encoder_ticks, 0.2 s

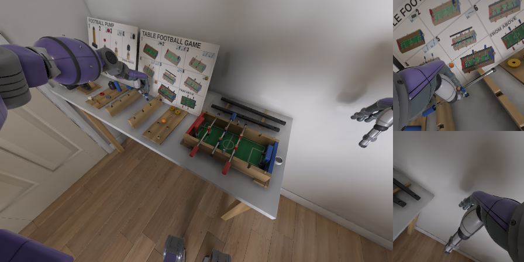R joints 85 75 -47 107 58 -73 45, 539 -396 934, 0 0 -100, 96 -27 0, 96, tips 15 -12 123, 21 106 124, 4 106 125, -13 107 122. L joints 124 51 -119 54 126 -35 -29, 662 409 836, 0 0 -100, -96 28 -1, 0, tips 16 -35 124, 18 -56 126, 7 -44 69, -10 -40 61. Torso joints 364. Base. Head 14 52. Camera 179 19 1237, 60 15 -78, 25 -97 0
3010,2904,1516,3265,2708,1216,2565,96,15,-12,123,21,106,124,4,106,125,-13,107,122,3455,2633,696,2663,3482,1651,1721,0,16,-35,124,18,-56,126,7,-44,69,-10,-40,61,364,0,0,2048,2210,2635

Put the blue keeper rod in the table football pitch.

3010,2904,1516,3265,2708,1216,2565,96,15,-12,123,21,106,124,4,106,125,-13,107,122,3474,2639,692,2675,3470,1640,1735,0,17,-51,119,19,-39,120,7,-44,68,-10,-40,59,364,0,0,2048,2209,2635
